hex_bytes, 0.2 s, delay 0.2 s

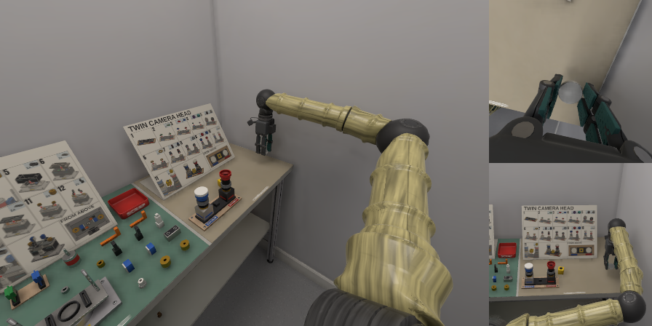R 91 413 816, 0 100 0, 61 0 79, 39. Base. Head -41 31. Camera 494, 0 52 86, 100 1 0

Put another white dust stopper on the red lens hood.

7BD5EB7037F87FE800B37800800800800800
